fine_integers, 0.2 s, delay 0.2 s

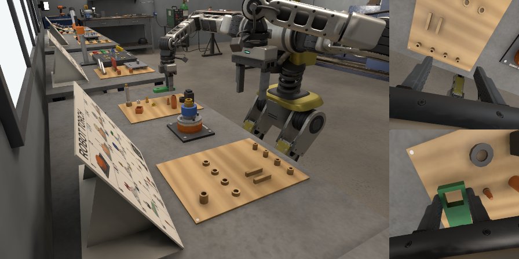R 355 -360 849, 0 0 -100, 7 100 0, 39. L 371 287 1010, 0 0 -100, 17 -99 0, 70. Base. Camera 814 836 1236, -40 -81 -44, -89 45 -2
35505,-36025,84911,1072,31361,37,3914,37083,28717,101011,31276,2685,19,6951,0,0,0

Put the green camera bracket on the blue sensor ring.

37548,-25524,88248,7996,30339,-87,8,37107,28712,100993,31272,2684,18,6951,-8,5,-1
